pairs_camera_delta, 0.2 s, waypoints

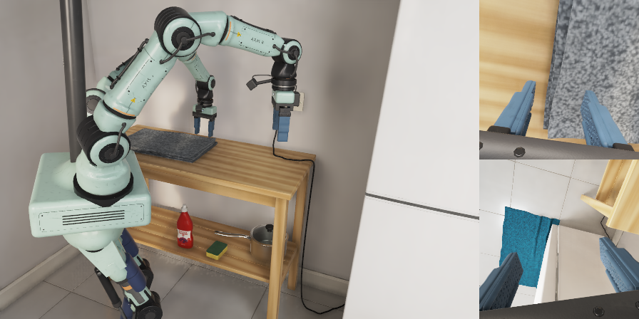R 116 -82 1056, -3 92 39, -4 -39 92, 94. L -159 -121 1626, -8 91 40, -92 -22 33, 56. Camera 1372, 3 -92 -38

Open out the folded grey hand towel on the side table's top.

R: position x=+0 y=+0 z=+0 | L: position x=-4 y=+38 z=+17 rotation rx=+0.0 ry=+0.0 rz=+0.0
